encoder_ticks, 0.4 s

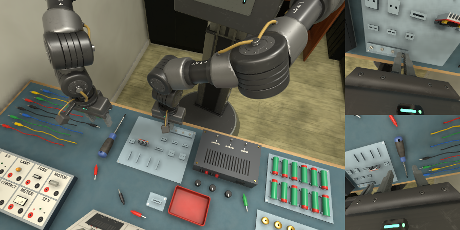R joints 101 14 -122 75 -64 18 -40, 614 -183 148, 0 0 -100, 20 -98 0, 52. L joints 88 -5 -118 87 -62 0 13, 467 -5 40, 0 0 -100, 20 -98 0, 8. Torso joints 776. Base. Camera 777 200 719, -45 -28 -85, -50 86 -2
3200,2209,658,2900,1321,2251,1594,52,3051,1994,705,3034,1343,2046,2200,8,776,0,0,2048

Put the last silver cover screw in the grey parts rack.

3200,2209,658,2900,1321,2251,1594,52,3044,1990,702,3024,1346,2045,2194,5,776,0,0,2048
